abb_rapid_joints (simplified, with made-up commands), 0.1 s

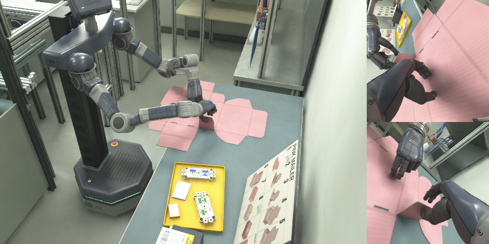R joints 25 70 -41 49 90 -76 -72, 667 -125 923, 28 28 -92, 18 92 34, 26, tips 15 26 124, 24 67 125, 6 68 125, -10 40 66, -22 39 59. L joints 8 57 -38 77 50 -87 -48, 573 8 872, 29 11 -95, -15 99 7, 41, tips 15 -19 125, 24 -74 125, 6 -75 126, -10 -40 66, -22 -39 60. Torso joints 465. Base. Camera 930 -1376 1954, -23 73 -64, 95 30 0
T_ROB_R: MoveAbsJ [24.8,70.0,-41.0,49.0,89.9,-76.4,-72.2], v10, fine, tool0;
T_ROB_R: g_MoveTo 26.3;
T_ROB_R: Set_thumb [14.9,26.0,124.4];
T_ROB_R: Set_index [23.5,67.0,125.2];
T_ROB_R: Set_middle [6.0,67.7,125.0];
T_ROB_R: Set_ring [-9.8,40.0,65.9];
T_ROB_R: Set_little [-21.5,39.1,59.4];
T_ROB_L: MoveAbsJ [8.2,57.3,-38.2,76.9,50.2,-86.6,-48.0], v10, fine, tool0;
T_ROB_L: g_MoveTo 40.9;
T_ROB_L: Set_thumb [14.9,-18.7,124.8];
T_ROB_L: Set_index [23.7,-74.2,124.8];
T_ROB_L: Set_middle [6.1,-75.0,125.5];
T_ROB_L: Set_ring [-10.0,-40.1,65.9];
T_ROB_L: Set_little [-21.6,-39.0,59.5];
Set_torso [465.4];
Set_base [0.0,0.0,0.0];

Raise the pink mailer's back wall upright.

T_ROB_R: MoveAbsJ [23.1,75.1,-45.0,43.2,90.1,-80.3,-77.6], v300, fine, tool0;
T_ROB_R: Set_thumb [14.8,26.6,124.5];
T_ROB_R: Set_index [23.5,67.1,125.3];
T_ROB_R: Set_middle [6.0,67.8,125.1];
T_ROB_R: Set_ring [-9.9,40.2,65.9];
T_ROB_R: Set_little [-21.2,39.3,59.5];
T_ROB_L: MoveAbsJ [7.8,56.6,-39.5,75.5,48.8,-86.2,-48.2], v100, fine, tool0;
T_ROB_L: g_MoveTo 50.0;
T_ROB_L: Set_thumb [14.8,-18.8,124.8];
T_ROB_L: Set_index [27.7,-92.8,125.8];
T_ROB_L: Set_middle [6.0,-75.1,125.6];
T_ROB_L: Set_ring [-9.8,-40.1,65.9];
T_ROB_L: Set_little [-21.3,-39.4,59.4];
Set_base [0.1,0.0,0.0];
